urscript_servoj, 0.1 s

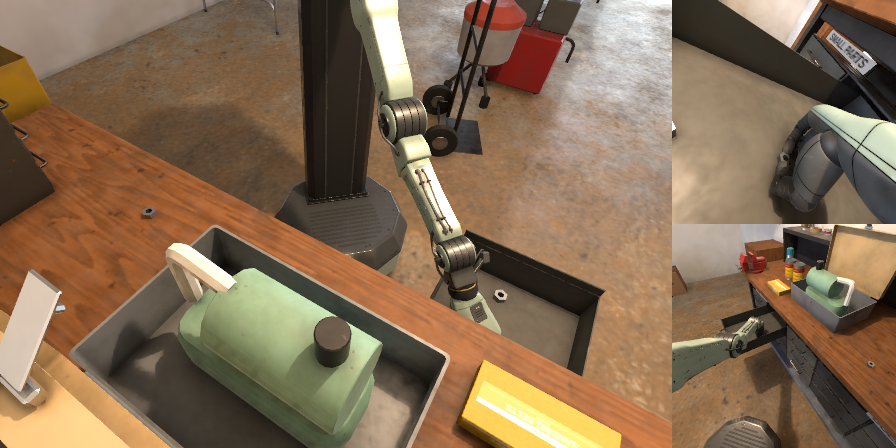R joints -7 42 30 9 -36 -14, 800 131 -3, 0 0 -100, 96 27 0, 4, tips 23 38 128, 24 71 130, 8 52 78, -13 49 70. Torso joints 508. Camera 1140 -312 920, -64 16 -75, 22 98 3
servoj([-0.1281, 0.7298, 0.5291, 0.1590, -0.6237, -0.2462])
rq_move(245)
set_thumb([0.023, 0.038, 0.128])
set_index([0.024, 0.071, 0.130])
set_middle([0.008, 0.052, 0.078])
set_ring([-0.013, 0.049, 0.070])
set_torso([0.508])

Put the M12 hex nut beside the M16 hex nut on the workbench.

servoj([-0.1284, 0.7278, 0.5372, 0.1562, -0.6315, -0.2433])
rq_move(255)
set_thumb([0.023, 0.043, 0.126])
set_index([0.025, 0.066, 0.128])
set_middle([0.008, 0.053, 0.076])
set_ring([-0.013, 0.050, 0.069])
